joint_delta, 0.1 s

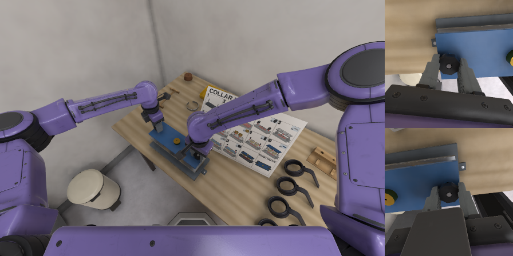R joints 122 11 49 113 -53 -58 133, 386 -24 939, 0 0 -100, -57 -82 0, 34. L joints 90 39 78 92 -62 -94 -151, 533 166 941, 0 0 -100, -79 -61 0, 34. Torso joints 808. Base. Head 0 55. Camera 121 0 1514, 58 0 -82, 0 -100 0

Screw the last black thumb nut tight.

R496502502498498496484490 L502498498498501502517466 B500500500
